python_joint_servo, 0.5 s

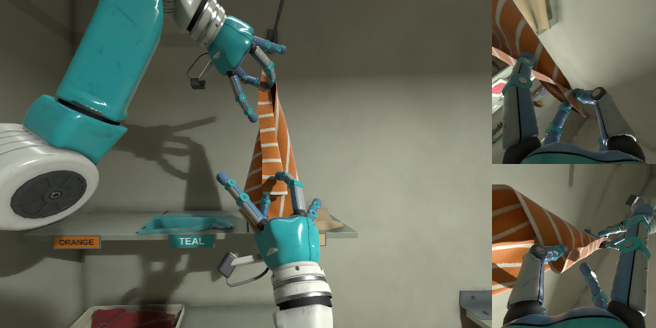R joints 4 -8 -35 101 35 31 -31, 452 -27 1288, 75 12 65, -53 -47 71, 30, tips 0 -22 123, 94 0 111, 0 21 123, -96 0 109. L joints 70 11 -12 106 43 -92 -81, 505 -21 1485, 60 -69 -40, 78 61 12, 0, tips 0 5 121, 75 0 122, 0 -3 119, -83 0 119. Torso joints 674. Base. Head 3 2. Camera 167 5 1338, 100 5 -4, 5 -100 0
right.servo_j([0.062, -0.148, -0.617, 1.759, 0.609, 0.547, -0.545])
right.gripper.move(0.030)
right.move_thumb(0.000, -0.022, 0.123)
right.move_index(0.094, 0.000, 0.111)
right.move_middle(0.000, 0.021, 0.123)
right.move_ring(-0.096, 0.000, 0.109)
left.servo_j([1.229, 0.190, -0.216, 1.858, 0.756, -1.597, -1.417])
left.gripper.move(0.000)
left.move_thumb(0.000, 0.005, 0.121)
left.move_index(0.075, 0.000, 0.122)
left.move_middle(0.000, -0.003, 0.119)
left.move_ring(-0.083, 0.000, 0.119)
torso.move(0.674)
base.move(0.000, 0.000, 0.000)
head.move(0.053, 0.036)

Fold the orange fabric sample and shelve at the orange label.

right.servo_j([0.061, -0.145, -0.616, 1.759, 0.609, 0.548, -0.541])
right.gripper.move(0.017)
right.move_thumb(0.000, -0.015, 0.123)
right.move_index(0.097, 0.000, 0.109)
right.move_middle(0.000, 0.016, 0.123)
right.move_ring(-0.097, 0.000, 0.108)
left.move_thumb(0.000, -0.017, 0.102)
left.move_index(0.076, 0.000, 0.122)
left.move_middle(0.000, 0.025, 0.092)
left.move_ring(-0.084, 0.000, 0.117)
head.move(0.052, 0.038)
